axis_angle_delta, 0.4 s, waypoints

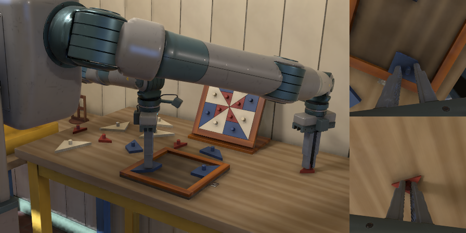R 754 -441 847, 0 0 -100, 91 -42 -1, 11. L 420 -69 853, 0 0 -100, -79 -62 0, 26. Base. Camera -541 -922 1423, 75 59 -31, 63 -78 3

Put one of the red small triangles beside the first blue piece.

right position: -0.5 0.5 2.8; rotation: 0.04 0.10 -0.99 0.5; gripper: 0.0
left position: 0.0 0.5 2.7; rotation: 0.18 0.22 0.96 0.3
base: 0.0 0.0 0.0
